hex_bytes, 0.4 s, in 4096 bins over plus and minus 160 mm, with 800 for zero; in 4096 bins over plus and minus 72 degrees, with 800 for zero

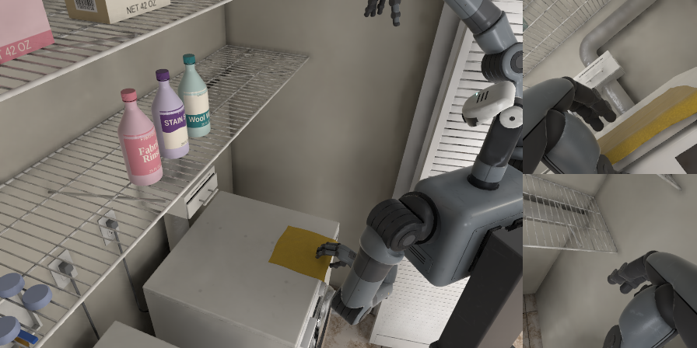R 350 263 1144, 0 100 0, -38 0 92, 96, tips 17 -13 122, 29 106 124, 6 107 125, -18 107 121. L 255 1098 985, -69 67 30, 61 75 -26, 62, tips 17 -8 123, 27 -86 125, 6 -86 125, -16 -86 121. Camera 1955, 0 58 81, 100 -1 0

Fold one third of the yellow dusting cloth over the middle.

8008008008008008000008008008008008008008008008008008008008007AB7F48008008007A07FF7B280080084D80080084F801803844800
